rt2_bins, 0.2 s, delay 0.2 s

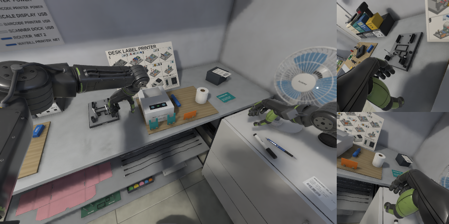R 499 -355 967, 23 25 -94, 96 9 25, 30, tips 15 24 124, 21 69 126, 4 69 125, -12 70 122, -28 72 109. L 589 205 935, 0 1 -100, -24 -97 0, 60, tips 15 -9 124, 21 -84 125, 4 -84 125, -12 -85 122, -28 -87 109. Base. Head 0 44. Camera 106 -2 1378, 72 0 -69, 0 -100 0

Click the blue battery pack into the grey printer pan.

0 128 128 128 128 128 128 176 128 128 128 128 128 128 128 128 128 128 128 128 128 128 128 129 128 120 128 127 129 95 128 128 128 128 128 128 128 128 128 128 128 128 128 128 128 128 128 128 128 128
